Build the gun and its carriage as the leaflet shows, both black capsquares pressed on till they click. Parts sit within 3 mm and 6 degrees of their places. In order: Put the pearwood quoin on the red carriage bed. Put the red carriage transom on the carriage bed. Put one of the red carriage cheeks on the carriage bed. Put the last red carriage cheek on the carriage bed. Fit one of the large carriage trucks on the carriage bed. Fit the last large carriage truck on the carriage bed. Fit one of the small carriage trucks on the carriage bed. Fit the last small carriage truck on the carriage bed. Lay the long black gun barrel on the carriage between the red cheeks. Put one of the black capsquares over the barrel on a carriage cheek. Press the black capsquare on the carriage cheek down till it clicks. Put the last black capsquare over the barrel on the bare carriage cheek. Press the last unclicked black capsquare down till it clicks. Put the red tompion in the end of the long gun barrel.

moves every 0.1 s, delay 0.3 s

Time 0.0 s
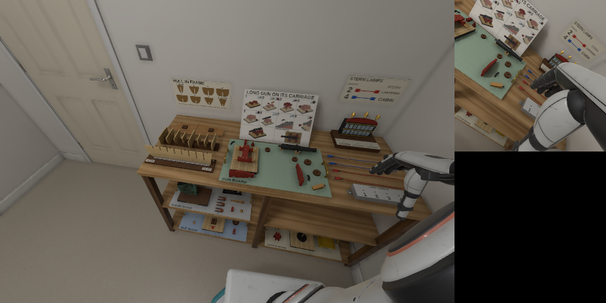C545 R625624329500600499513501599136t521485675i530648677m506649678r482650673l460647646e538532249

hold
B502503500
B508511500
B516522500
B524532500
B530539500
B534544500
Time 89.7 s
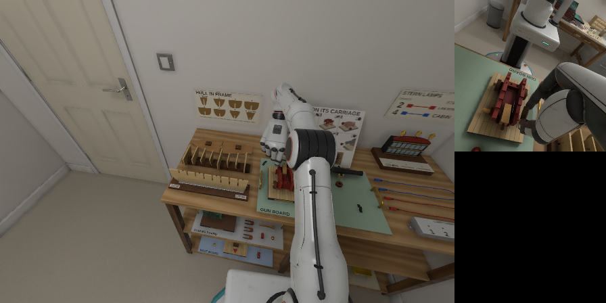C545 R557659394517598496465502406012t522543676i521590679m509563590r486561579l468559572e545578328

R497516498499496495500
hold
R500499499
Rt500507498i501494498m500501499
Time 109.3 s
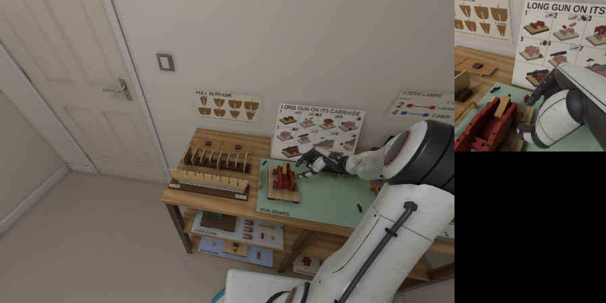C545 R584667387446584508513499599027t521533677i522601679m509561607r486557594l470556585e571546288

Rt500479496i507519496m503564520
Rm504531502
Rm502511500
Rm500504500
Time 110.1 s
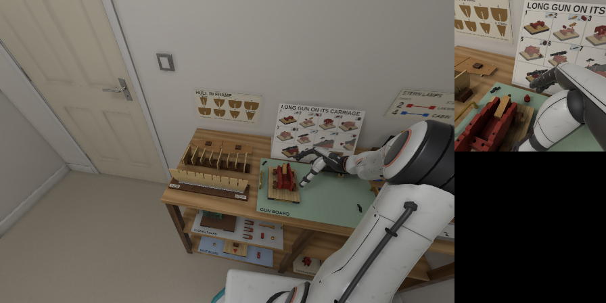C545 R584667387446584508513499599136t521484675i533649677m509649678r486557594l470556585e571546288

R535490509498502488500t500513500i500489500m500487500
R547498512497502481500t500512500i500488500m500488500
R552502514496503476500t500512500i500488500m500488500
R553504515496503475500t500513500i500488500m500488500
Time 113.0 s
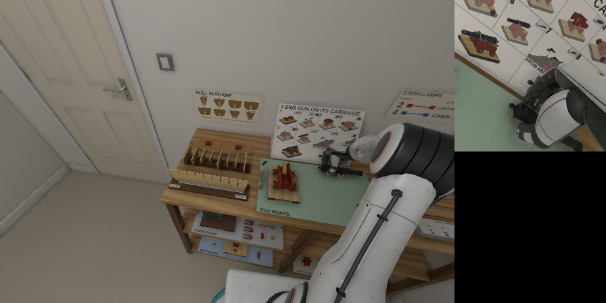C545 R626679400500600499519500598040t521536676i534598678m509597678r486557594l470556585e575554298

Rt500504500i500496500m500495500
Rt499500500i500496500m500500499
Rt500499500i500495500m500501500
Rt500506499i500498500m500496499r500500499l500500499
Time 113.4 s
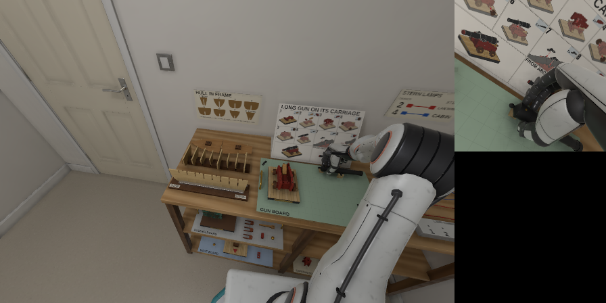C545 R626679400500600500519500598032t522539676i533593678m509592678r486557594l470556585e575554298

Rt502519495i499494498m500490497r500500496l501500497
Rt503530491i498489496m499486495l501501496
Rt503532490i498486495m499485494r500500496l501501496
Rr500500496l501501496
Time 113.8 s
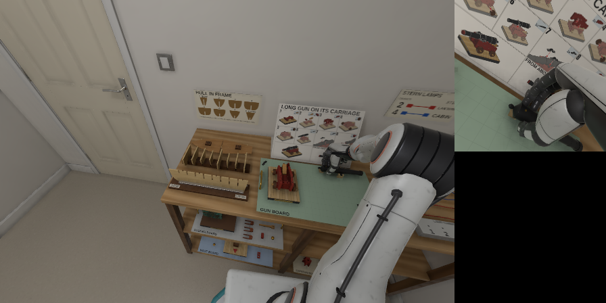C545 R626679400500600500519500598030t521539677i534590678m509591678r486557594l470556585e575554298

R500495499m499485494r500500496
R499487499r500501496l500501497
R499481500r500501496l500501497
R499479500
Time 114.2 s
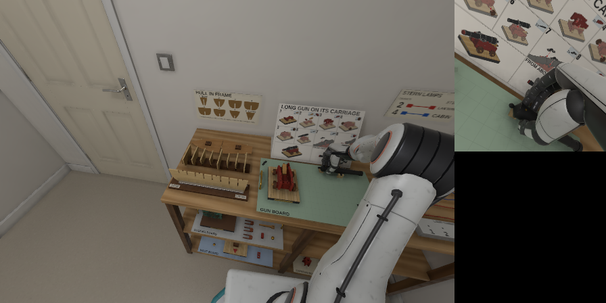C545 R626679400500600500519500598026t522542676i534590678m509589678r486557588l470557580e575554298

R500484499r499501496l500501497
R500491499
hold
Rr500502498l500501498
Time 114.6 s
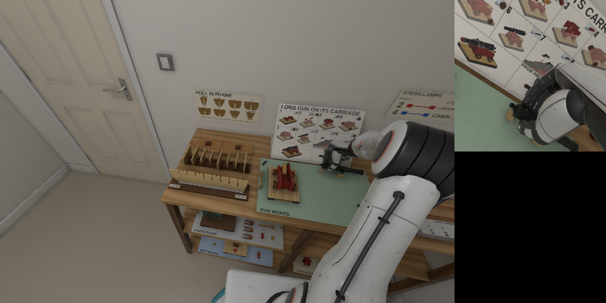C545 R626672400500600500519500598026t522542676i534590678m509589678r487558584l470558576e573552296

hold
R498493499500501499500
R495485498500503499500
R492477497499505499500
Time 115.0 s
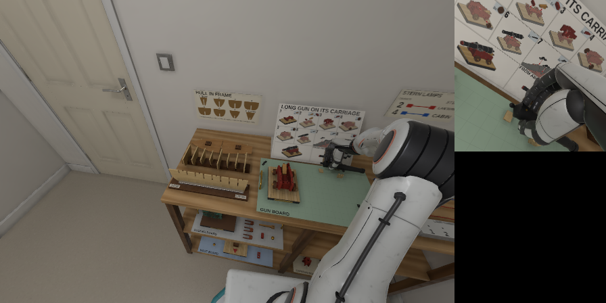C545 R626671400500600500519501598026t522542676i534590678m509589678r486559580l469559573e573551295

R489473497499508500500
R487472497499510500500
R487473497499510500500
R489474497499510500500
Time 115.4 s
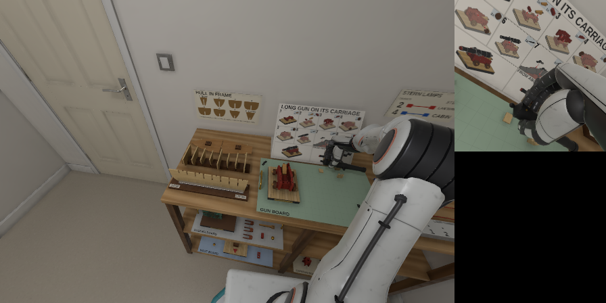C545 R625665399500600499524501597026t522542676i534590678m509589678r486560579l469560572e570549293

R488475497499511500500
R488475497499512500500
R488474497498512500500
R487472496498513500500
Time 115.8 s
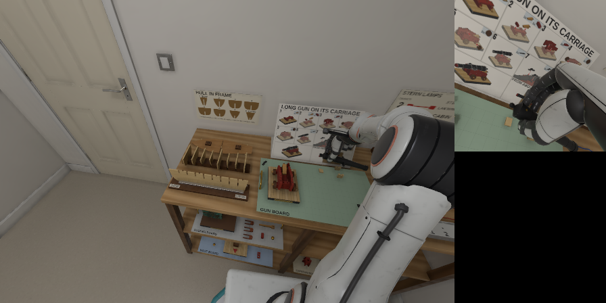C545 R620654398499600499538501592026t522542676i534590678m509589678r486560579l469560572e563543287

R484471496499515500500
R480472495499518500500
R475473494498520500500
R467477492498521501500
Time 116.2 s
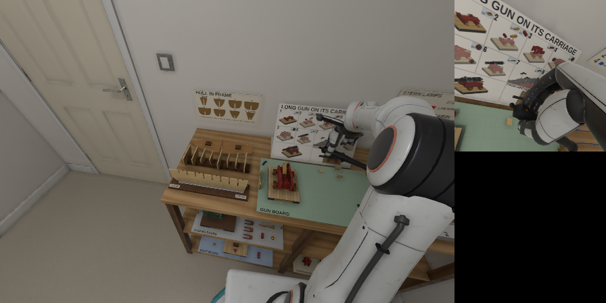C545 R615643397498600498555503583026t522542676i534590678m509589678r486560579l469560572e557539282

R461483490498523501500
R454492488497526501500
R448499487497529502500
R449512487498529502500
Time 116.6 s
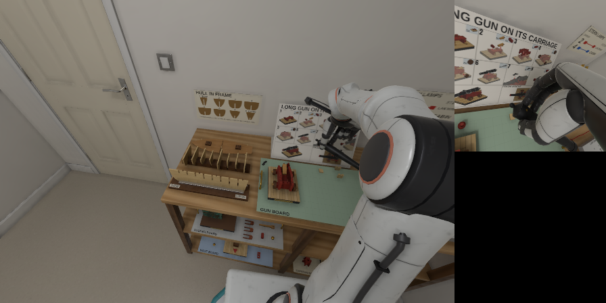C545 R604632395497600498577503563026t522542676i534590678m509589678r486560579l469560572e550536277

R452527488498529502500
R460541489498527503500
R469547492498524503500
R478545493498519502500
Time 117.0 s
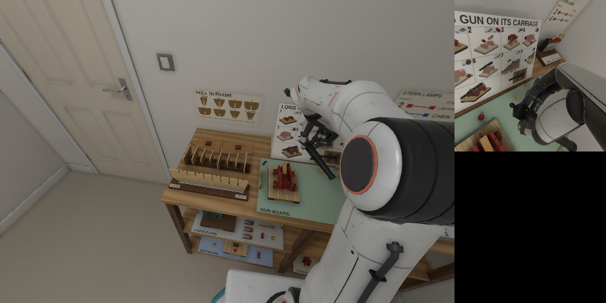C545 R583632390495600500597505525026t521542676i534590678m509589678r486560579l469560572e543536278

R488535496498511502500
R495521497499505502500
R498508498499502501500
hold
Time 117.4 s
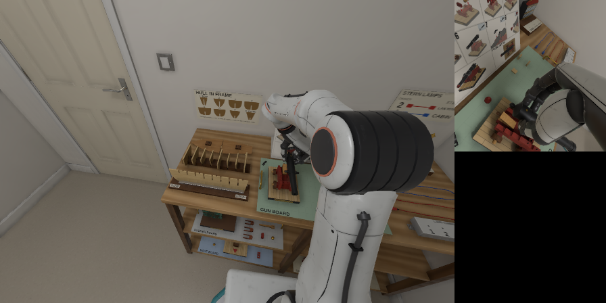C545 R569650387493600503599507489026t521542676i534590678m509589678r486560579l469560572e540541289

hold
hold
R502501499497499502500
R503503499495499503500
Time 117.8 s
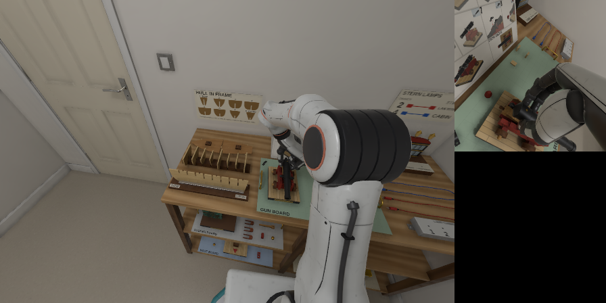C545 R567656386493600502598508484026t521542676i534590678m509589678r486560579l469560572e540542292

R502504499
R501503499499500501500
R500503499
R500503499
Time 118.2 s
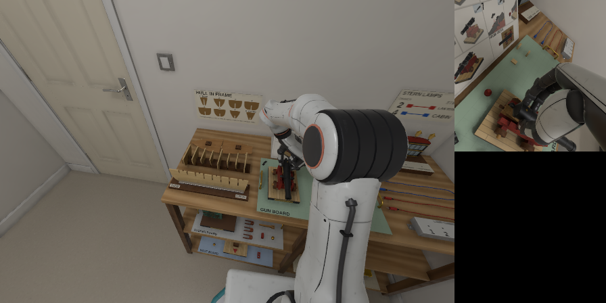C545 R568657386490599498598510484026t521542676i534590678m509589678r486560579l469560572e540544294

R500501499
R501500499
R502499499
R503499498
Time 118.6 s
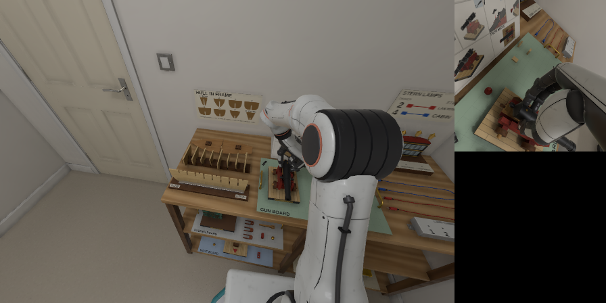C545 R568659386489599497598510484026t521542676i534590678m509589678r486560579l469560572e540544295

R502500498500500497500
R500500499499501495500
R498501500499501494500
R498501500499500494500
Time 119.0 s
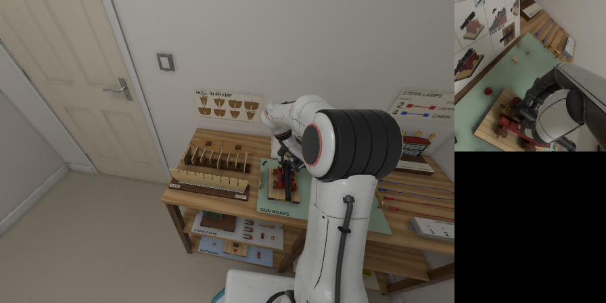C545 R568660386489599497598510484026t521542676i534590678m509589678r486560579l469560572e541544295

R497501499499500495500
R498502499499501496500
hold
R500501499
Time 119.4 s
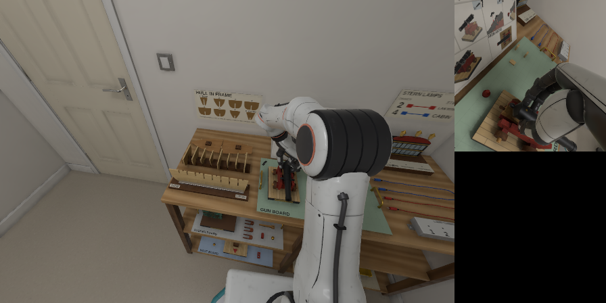C545 R568660386498600496599502483026t522542676i534590678m508589678r486560579l469560572e539545297

hold
hold
hold
hold
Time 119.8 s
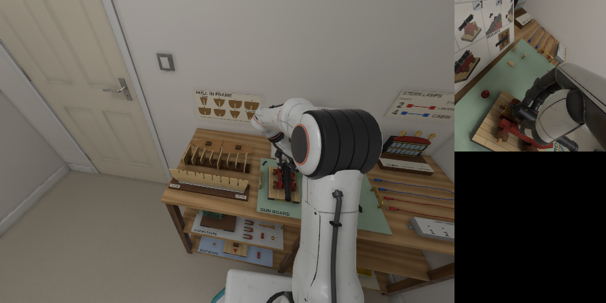C545 R568661386501600496598498482026t522542676i534590678m508589678r486560579l469560572e538546299

Rt501515496i499493498m500492497
Rt499500500i500499500m500499500
Rt500499500i500501500m500501500
Rt500499500i500502500m500502500
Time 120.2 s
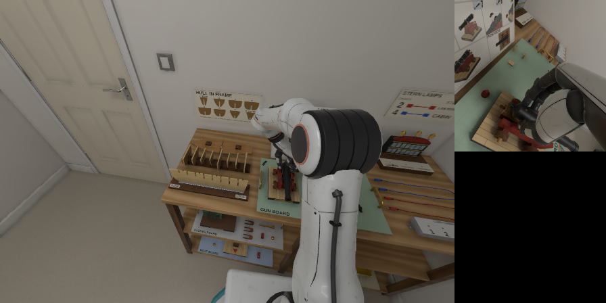C545 R568661386501600495598498483026t522542676i534590678m508589678r486560579l469560572e538547299

Rt500499500i500502500m500502500
Rt500498500i500503500m500502500
Rt500492500i500508500m500508500r500500504l501498504
Rt500491500m500508500r500498505l500498504
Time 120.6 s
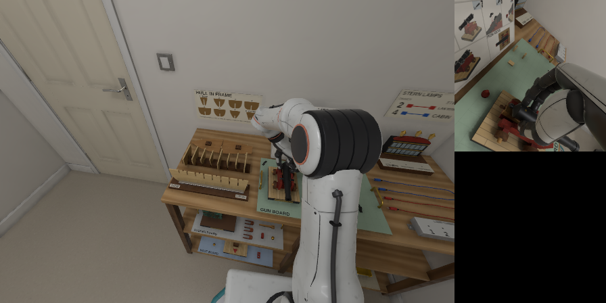C545 R568661386501600495598498483030t521540677i534591678m509591678r486560579l469560572e538547299

Rr500497510l501497508
Rt500499500r500498507l500499505
R500496499t500502500r500500505l500500504
R500489499r500500503l500500502
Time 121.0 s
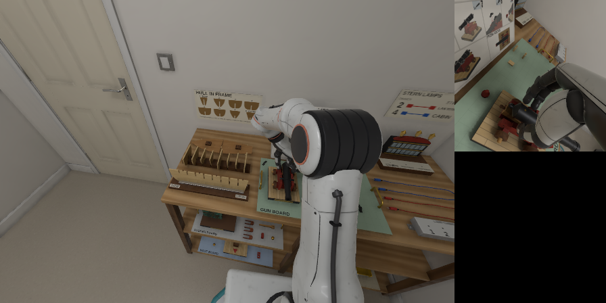C545 R568661386501600495598498482044t521533677i534599678m509598678r486559583l469558575e538547299

R500483499r500500503l501500502
R501482499r500500503l501500502
R501488500
Rl500499502
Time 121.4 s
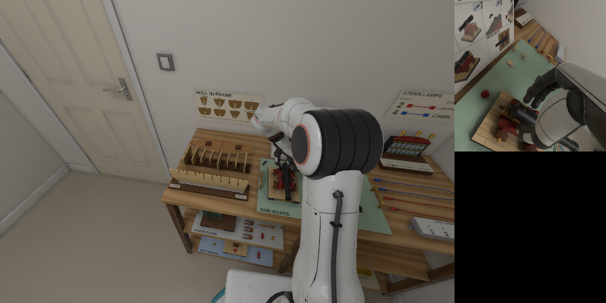C545 R568660386501600495598498483046t521533677i534600678m509600678r486557591l469557581e538546298

hold
R500499498
hold
Rt500499500i500503501m500499499l501500500
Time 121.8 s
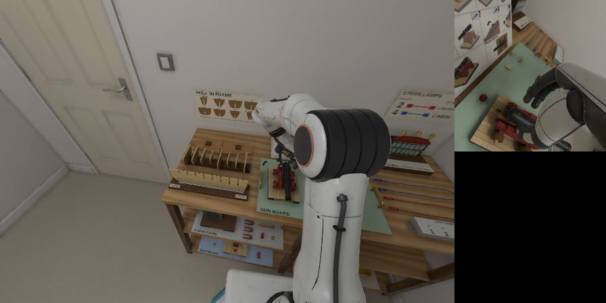C545 R568654386501600496598498482046t521533677i534600678m509600678r486557594l470556584e538545297

Rt500489502i498514503m499487492
Rt500473502i495531502m498469469
Rt500460499i492534499m500465443
Rt501469498i491526497m503479447
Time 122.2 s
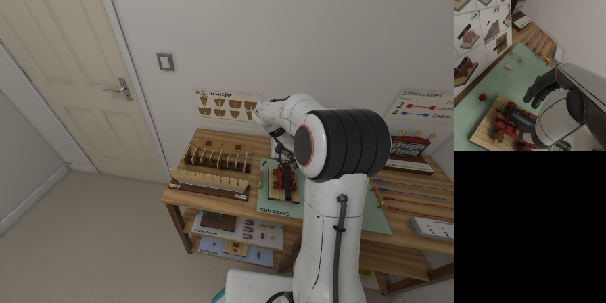C545 R568654386501600495598498482046t521533677i534601678m509600678r486557594l470556585e538545296

Rt500479497i493517496m501494470
Rm500499489
Rm500501494
Rm500502495
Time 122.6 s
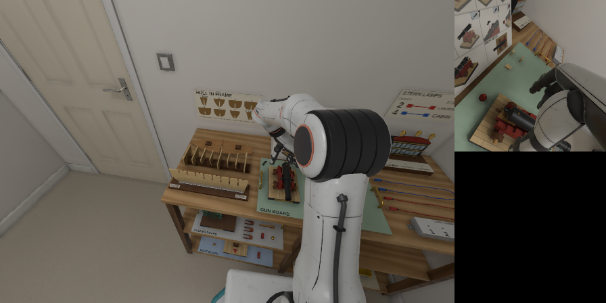C545 R568654386501600495598498482086t521493677i525640679m509561620r486557594l470556584e538545296

R501494499t500507501i500495501m500501497
R500484499500499500500t500512502i500490502
R496476505500495500500t500515501i500488501
R489474516501487500500t500512500i500487500
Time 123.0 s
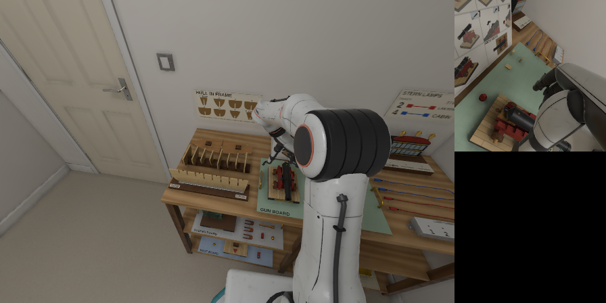C545 R568654386501600495598498482099t521484675i522648676m509562607r486557594l470556584e538545296

R481481527501480500500t500510500i500489500
R476494534501475500500t500511500i500488500
R476510535501472501500t500511500i500487500
R481523528501471501500t500510500i500488500
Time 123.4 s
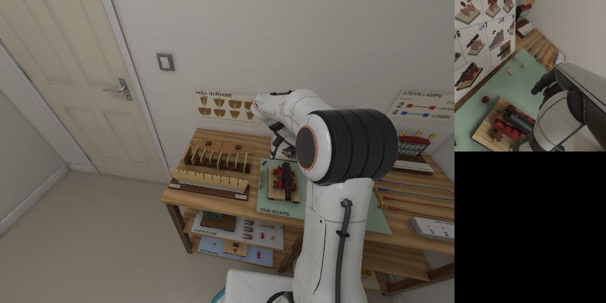C545 R565646390502600496600498492074t521501677i522633678m509562606r486557594l470556584e537543294

R486534521502471501500t500509499i500488491
R490540514503472502500t500508495i500488484
R493543510503473503500t500509488i502489481
R494545509503475502500t501509483i501497491
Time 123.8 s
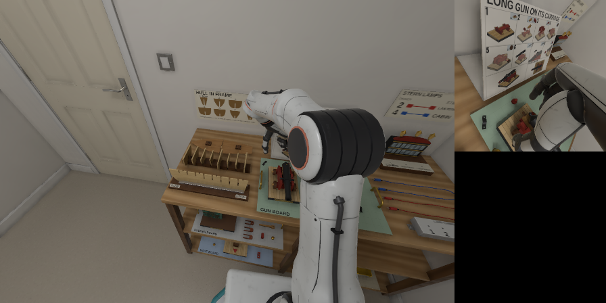C545 R556649404503600496595499532053t522515677i522616678m509562606r486557594l470556584e535545296

R495543508502480502500t500503491i501497495
R496534504502487502500t501505490
R499520501502494501500t500502498i500499500
R501508499t500505497i500497499m500500497r500500497l500500498
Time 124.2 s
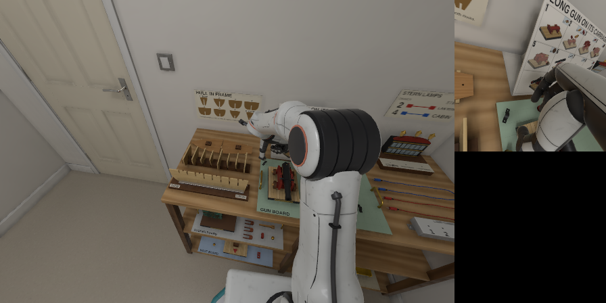C545 R552668410502600497574500568032t522528664i523601658m509562606r486557594l470556584e536546299

Rt501502497i500500499m500501500r499500500l500499500
Rt500500501i500498498m500500501l500500501
R500499499t501499498i500501500r500500501
R500505502t500499500i500499500
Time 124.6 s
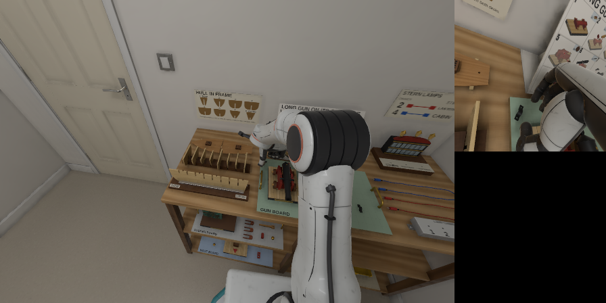C545 R551678412501600498564501576027t523532658i523599657m509562605r486557593l470556584e537549303

R499514506t500503499i500497500m500500497r500500497l500500498
R500520507t500501499i500501500m500501500r500500501l501500500
R500520504m500500501r500500501
R500514501l500500501
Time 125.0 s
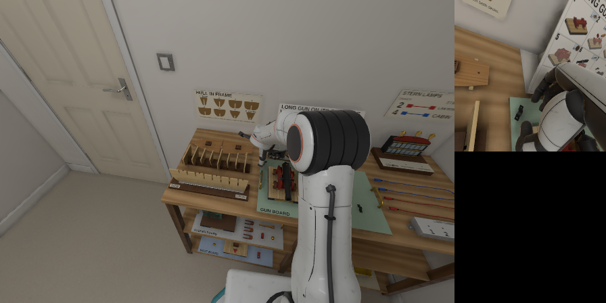C545 R551679413500600499565500576026t523533655i524599656m509562606r486557594l470556585e537549303

hold
hold
hold
hold
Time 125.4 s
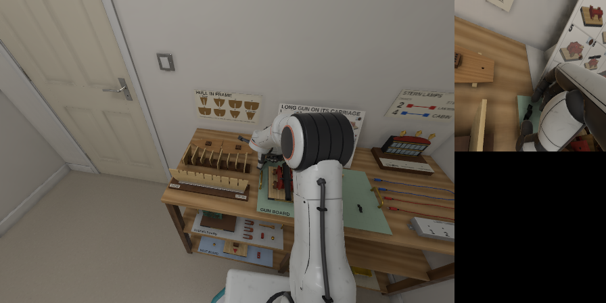C545 R551687415500600499565501576025t523534654i524599656m509562605r486557594l470555585e537554309

R501500499
Rt501504500i500498500
Rt501507500i500496500
Ri500496501
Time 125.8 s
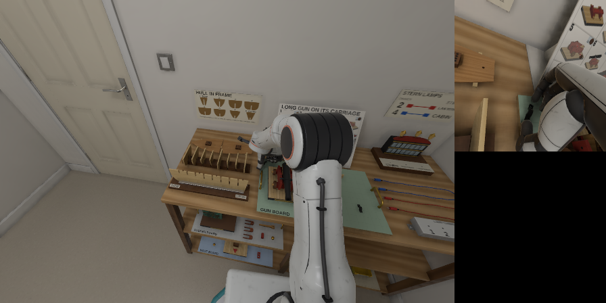C545 R551688415500600499565500576025t523534654i524599656m509562606r486557594l469555585e537554309

Ri500496501
Ri501496500
Rt500501500i501495500
Rt500502500i501495500
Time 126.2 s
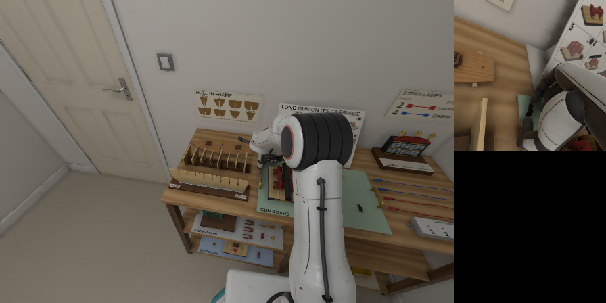C545 R551688415501600499565500576017t524540654i524596656m509562605r486557594l469555585e537554309

Rt500499500i500499500
Rt500502498i500497498m500500497r500500497l501500497
Rt500504498i500495498m500499495r500500496l501501496
Ri500496498r500500496
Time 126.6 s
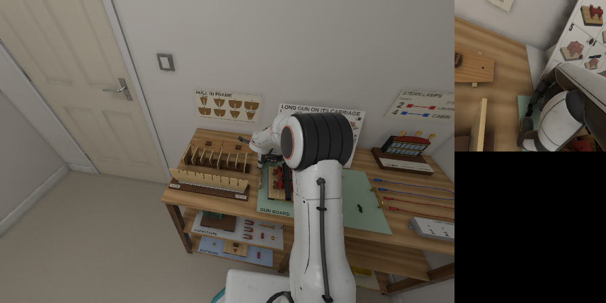C545 R551687415501600499565500576015t524540655i525593657m509562605r486557594l469555585e537554309

Rt501506498i501494498m500500495r500500496l501501496
Rm500500495r500500496
Rm500500496r500501496l501501497
Rm500500496r500501496l500501497
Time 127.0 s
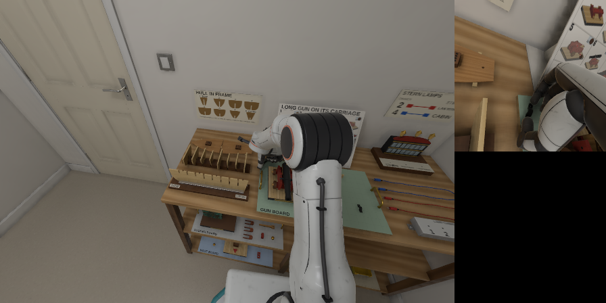C545 R551688415501600499565500576015t524540654i524592656m509561601r486557589l470556581e537554309

Rm500500496r500501496l500501497
Rm500500496r499501496l500501497
Rm500501497r499501497l500501497
hold
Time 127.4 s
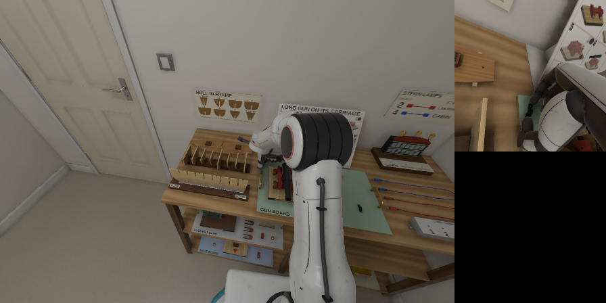C545 R551688415501600499565500576016t524540654i524592656m509561594r486558584l470558576e537554309

Rm500502498r500502498
hold
R500498499
R500496499
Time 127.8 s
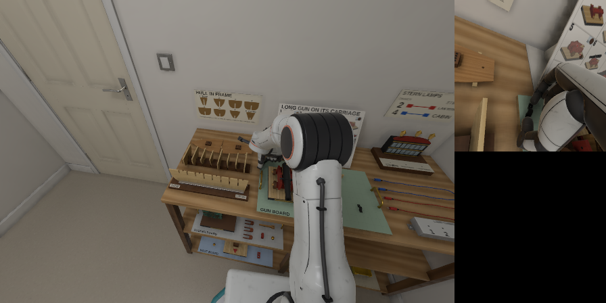C545 R551688415501600499565500576016t524540654i524592656m509562591r486559581l469559573e537554309

R500493499
R501491499
R501489499
R501487500
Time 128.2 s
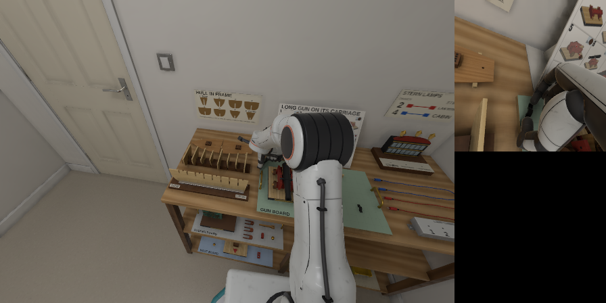C545 R551687414501600499565500576017t524540654i524592656m509564589r486560580l469559573e537554308

R500486499
R500488499
R500493499500500501500
hold
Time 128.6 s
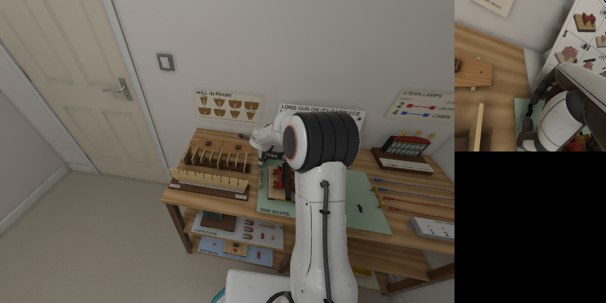C545 R551682415501600499565500576017t524540654i524592656m509564589r486560580l469559573e537552306

R501499499
hold
hold
hold
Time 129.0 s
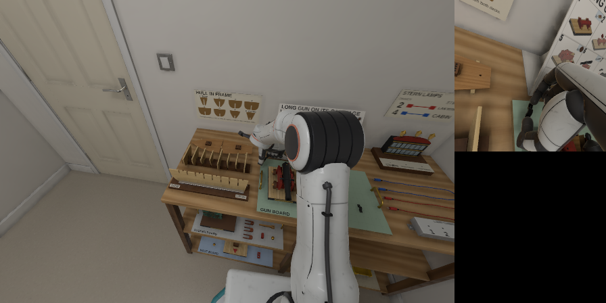C545 R551680415500600499565501576017t524540654i524592656m509564589r486560580l469559573e537551305

R501488497500506500500
R501476493500513500500
R501468490501521500500
R502466487500528500500
R502468487499530500500
R502470488499532500500
